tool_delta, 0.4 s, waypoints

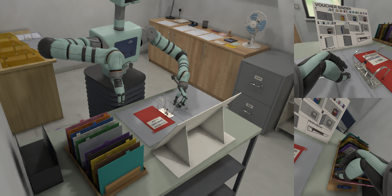R -108 582 909, -4 96 27, 22 27 -94, 14, tips 13 26 104, 18 53 105, 3 52 105. L 202 763 1156, -57 70 -42, -59 0 81, 13, tips 13 -26 105, 18 -52 105, 4 -53 105. Base. Camera 1601, 2 53 85, 100 -3 0

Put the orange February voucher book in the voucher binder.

R397543502473492453500t500500500i500500500m500500500 L500500500500500500501t500500500i500500500m500500500
